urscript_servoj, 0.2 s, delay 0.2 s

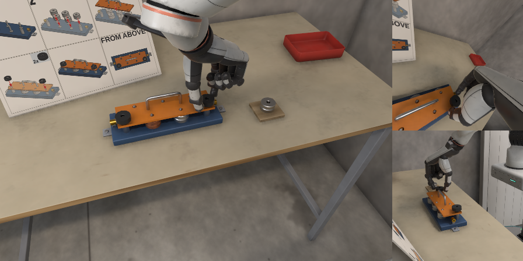R joints -26 23 102 -62 68 89, 625 143 74, -2 1 -100, 55 -83 -2, 24, tips 21 35 177, 21 99 178, 9 62 105, -14 57 94, -31 55 84. Torso joints 465. Camera 139 359 507, 65 -25 -72, -36 -93 0
servoj([-0.4610, 0.4052, 1.7841, -1.0784, 1.1925, 1.5464])
rq_move(210)
set_thumb([0.021, 0.035, 0.177])
set_index([0.021, 0.099, 0.178])
set_middle([0.009, 0.062, 0.105])
set_ring([-0.014, 0.057, 0.094])
set_little([-0.031, 0.055, 0.084])
set_torso([0.465])

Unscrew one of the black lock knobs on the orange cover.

servoj([-0.4701, 0.5105, 1.6254, -1.0778, 1.4643, 1.6194])
set_index([0.021, 0.098, 0.178])
set_middle([0.009, 0.062, 0.106])
set_little([-0.030, 0.055, 0.084])
